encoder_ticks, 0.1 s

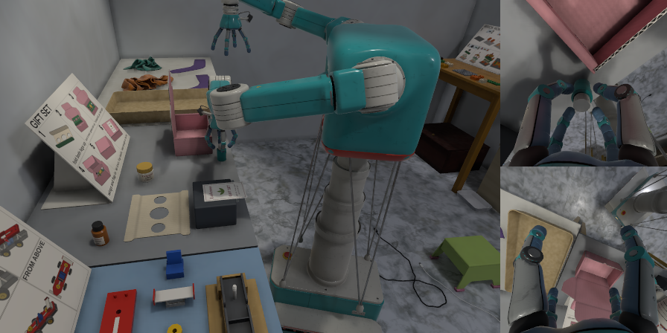R joints 82 62 -51 89 -85 110 136, 498 -300 1077, 0 0 -100, 0 100 0, 126, tips 0 -73 123, 72 0 123, 0 72 123, -72 0 123. L joints 77 21 -78 80 -102 82 8, 456 21 817, 0 0 -100, 40 -92 0, 43, tips 0 28 124, 28 0 123, 0 -29 123, -28 0 123. Torso joints 418. Base. Camera 189 986 1365, 14 -83 -54, -98 -18 3
2984,2748,1469,3057,1079,3300,3596,126,0,-73,123,72,0,123,0,72,123,-72,0,123,2929,2282,1166,2960,889,2982,2140,43,0,28,124,28,0,123,0,-29,123,-28,0,123,418,0,0,2048

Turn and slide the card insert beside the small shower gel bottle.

2984,2748,1469,3057,1079,3300,3597,126,0,-73,123,72,0,123,0,72,123,-72,0,123,2947,2299,1180,2980,907,3001,2147,62,0,40,124,40,0,123,0,-41,123,-40,0,123,418,0,0,2048
